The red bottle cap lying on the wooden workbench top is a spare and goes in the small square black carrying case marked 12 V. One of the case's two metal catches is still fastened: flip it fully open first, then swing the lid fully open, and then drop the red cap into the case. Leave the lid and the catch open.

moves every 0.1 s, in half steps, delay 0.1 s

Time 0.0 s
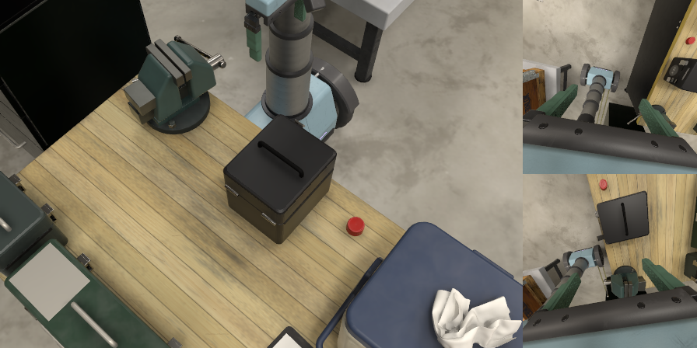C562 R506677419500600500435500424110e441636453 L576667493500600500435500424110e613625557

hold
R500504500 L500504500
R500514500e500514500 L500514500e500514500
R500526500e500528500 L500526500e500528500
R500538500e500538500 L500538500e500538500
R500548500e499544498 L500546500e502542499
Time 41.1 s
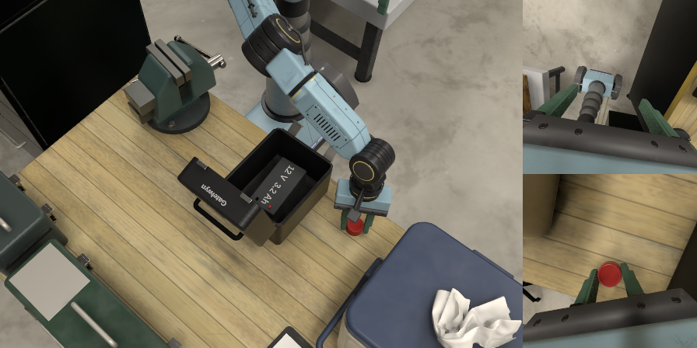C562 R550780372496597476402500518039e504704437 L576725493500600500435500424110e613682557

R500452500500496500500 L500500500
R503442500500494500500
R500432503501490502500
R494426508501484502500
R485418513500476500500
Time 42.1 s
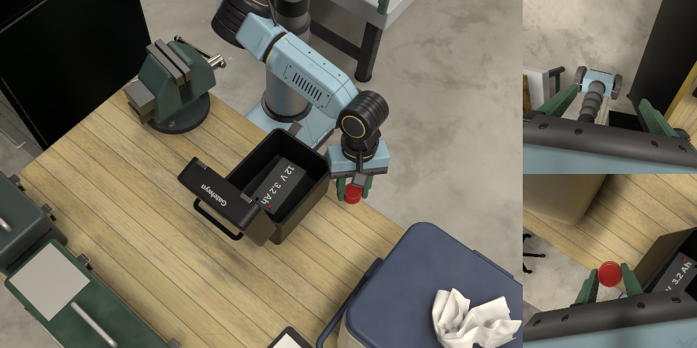C562 R544747378504597476402499482039e486686442 L576725493500600500435500424110e613682557

R467484521503468500500
R463488525500468500500
R461494529500468500500
R460500530501468502500
R458508531503470500500
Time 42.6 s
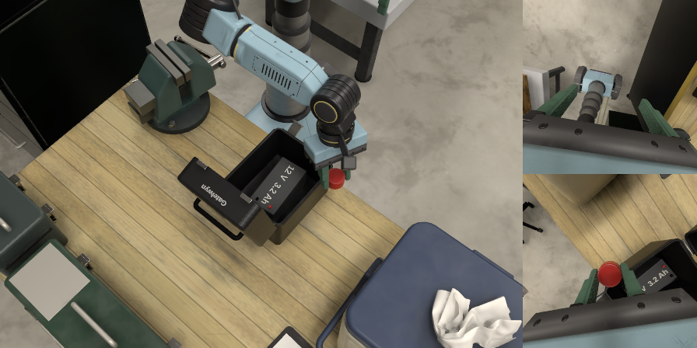C562 R535744384510597479410499455039e472686443 L576725493500600500435500424110e613682557

R460514533503474500500
R464514529501480502500
R472510522500486500500
R485506513
R495502504501498502500
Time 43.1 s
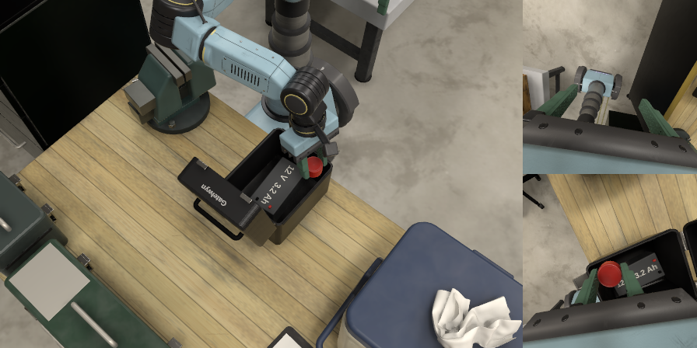C562 R525747392514597482423500437039e457692445 L576725493500600500435500424110e613682557

hold
R502500499
hold
R499504498
R497510497
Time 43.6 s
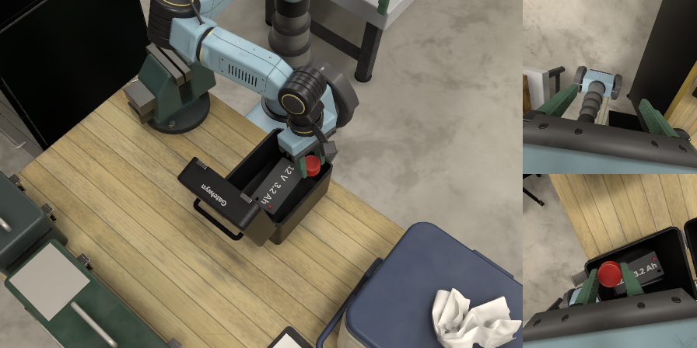C562 R525747392514598483423500436039e456692445 L576725493500600500435500424110e613682557

R497512497
R497512497
R499512498
R499510498
R499510498
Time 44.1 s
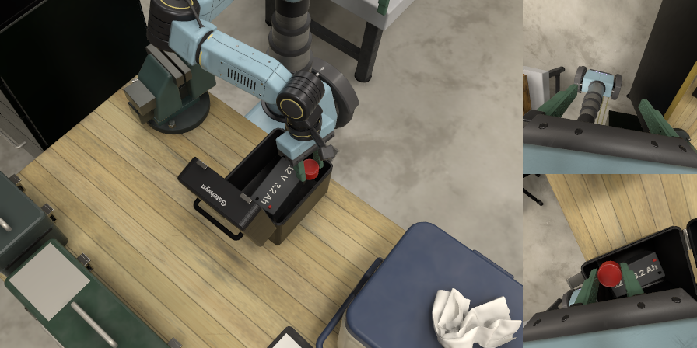C562 R524750392514598483423500436039e456693445 L576725493500600500435500424110e613682557

R499512498
R500512500
R500510500
R500510500
R500512497
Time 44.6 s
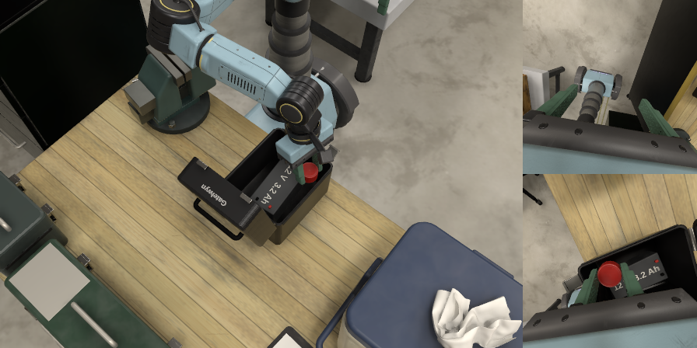C562 R524753391514598483423500436039e456694444 L576725493500600500435500424110e613682557

R500512497
R500510500
R500510500
R500512500
R500512500
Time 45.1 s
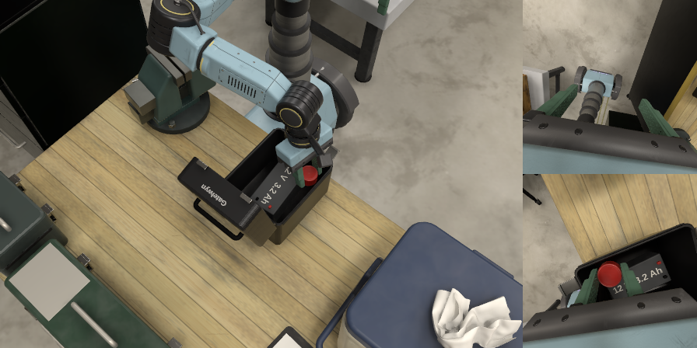C562 R524756391514598483423500436039e456695444 L576725493500600500435500424110e613682557

R500510500
R500510500
R500512500
R500512500
R500512500
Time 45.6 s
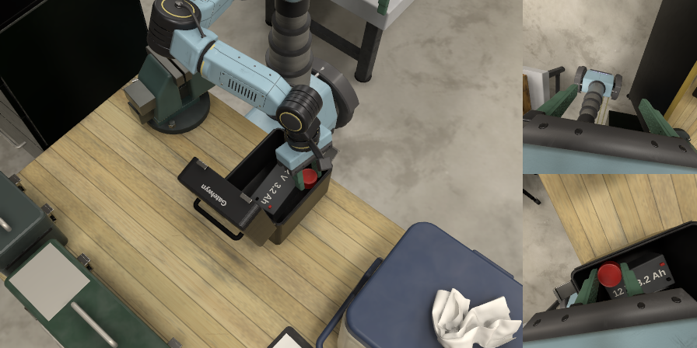C562 R524759391514598483423500436039e456696443 L576725493500600500435500424110e613682557

R499512498
R499512498
R500510500
R502510499
R502510499
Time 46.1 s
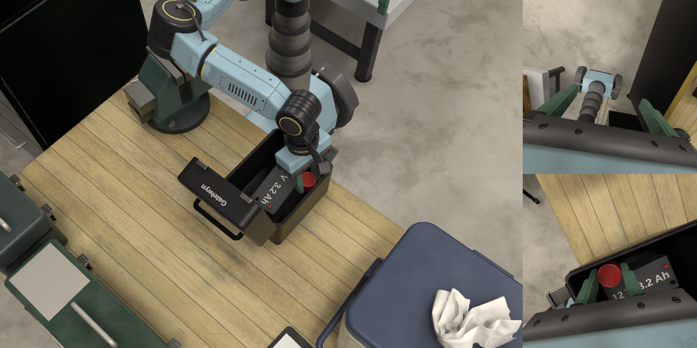C562 R524762391514598483423500436039e456697443 L576725493500600500435500424110e613682557

R500510500
R500512500
R500512500
R500510500
R501510502
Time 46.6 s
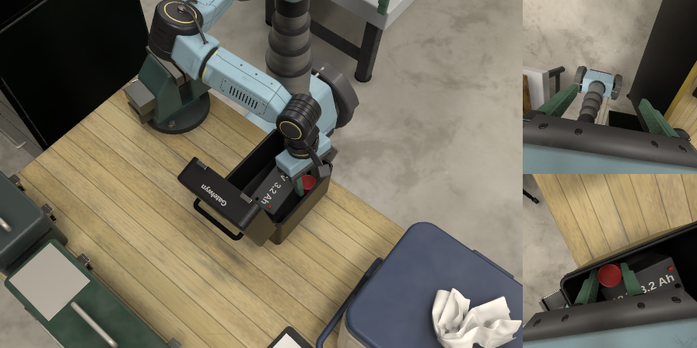C562 R524765391514598483423500436039e457698442 L576725493500600500435500424110e613682557

R501510502
R500510500
R500506500
hold
hold
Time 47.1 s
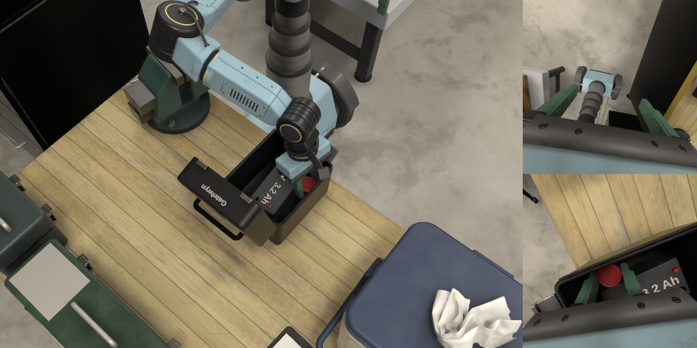C562 R524768391514598483423500436039e457699442 L576725493500600500435500424110e613682557

R500500500500500500514
R500500500500500500511
hold
hold
hold
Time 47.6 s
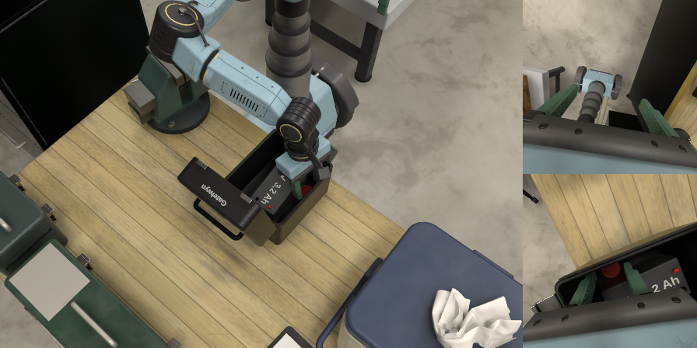C562 R524768391514598483423500436050e457699442 L576725493500600500435500424110e613682557

hold
hold
R500486500
R497470500
R496452501
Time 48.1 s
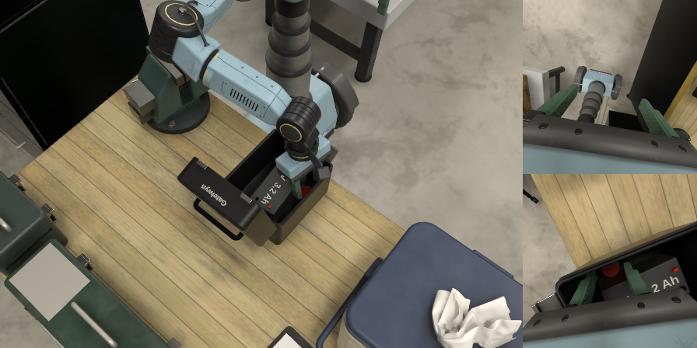C562 R524767391514598483423500436050e457698442 L576725493500600500435500424110e613682557

R491438502
R493428504
R495424507500500500517
R499418508
R499416508500500500537
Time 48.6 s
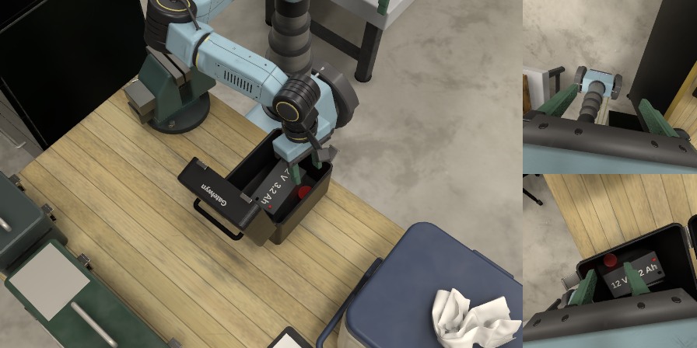C562 R522750392514597483423500436050e454694445 L576725493500600500435500424110e613682557

R501416510
R503420513500500500524
R506430513
R506438510500500500509
R505452509
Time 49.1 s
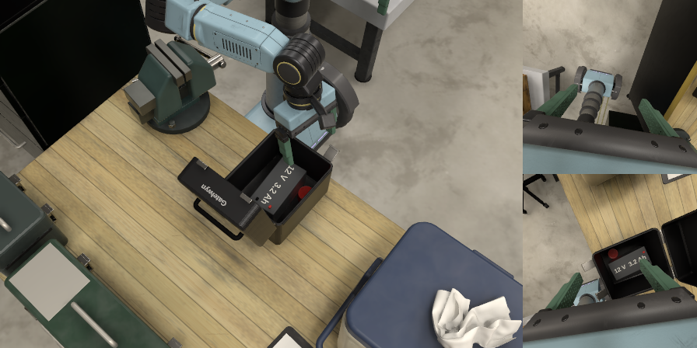C562 R523727395514597483423500436102e456685449 L576725493500600500435500424110e613682557

R501466507
R500482503
R500494500
R500500500
hold
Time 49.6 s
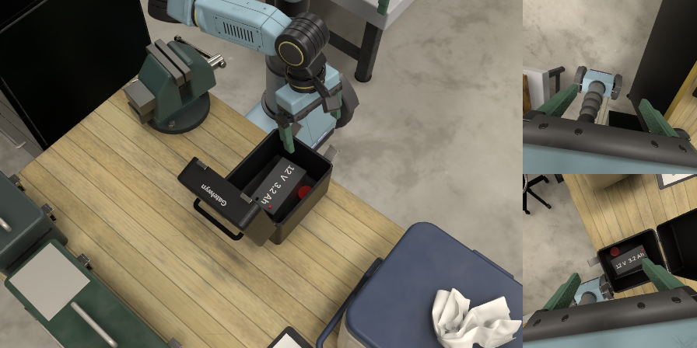C562 R524719396514597483423500436110e458681450 L576725493500600500435500424110e613682557

hold
hold
hold
hold
hold
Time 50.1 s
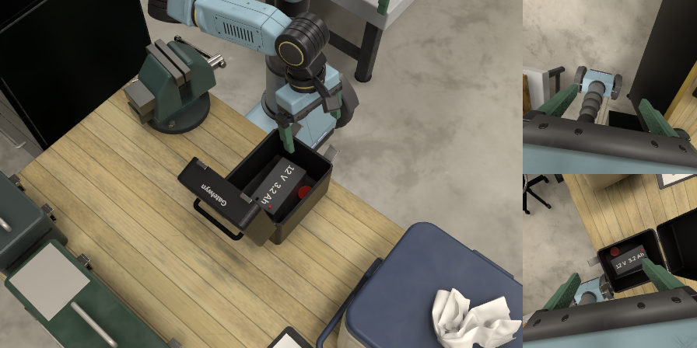C562 R524719396514597483423500436110e458681450 L576725493500600500435500424110e613682557

hold
